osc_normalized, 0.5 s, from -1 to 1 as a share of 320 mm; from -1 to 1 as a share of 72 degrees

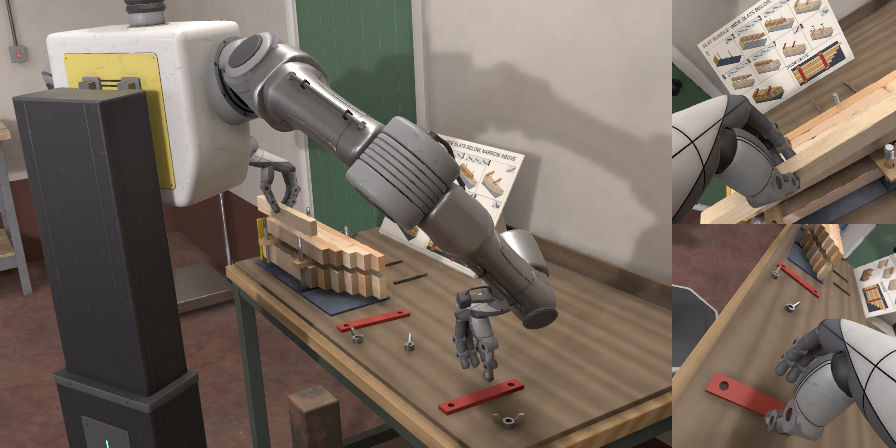R 179 -517 73, -5 -6 -100, 62 78 -8, 42, tips 14 22 134, 25 80 135, 7 80 135, -12 80 132. L 505 114 190, -5 -10 -99, -88 48 0, 13, tips 16 -35 134, 24 -64 136, 6 -64 135, -12 -63 131. Base. Camera -906 -996 716, 79 54 -31, 54 -84 -8

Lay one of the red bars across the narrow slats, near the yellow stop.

[-0.009, -0.003, -0.023, 0.000, 0.000, 0.000, 0.19, 0.000, 0.000, 0.000, 0.000, 0.000, 0.000, 0.000, 0.000, 0.000, 0.000, 0.000, 0.000, 0.001, 0.000, -0.001, 0.000, 0.000, 0.000, 1.00, 0.000, 0.003, 0.000, 0.000, 0.000, 0.000, 0.000, 0.000, 0.000, 0.000, 0.000, 0.000, 0.000, 0.000, 0.000]
